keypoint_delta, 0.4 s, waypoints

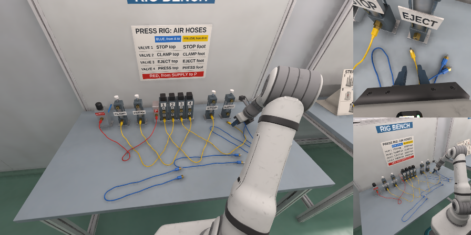R 353 590 648, -20 91 36, 87 0 49, 28. Base. Head -6 40. Camera 1431, 0 64 77, 100 0 0

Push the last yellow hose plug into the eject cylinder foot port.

R496501506499499502499500502 B500500500 E500500
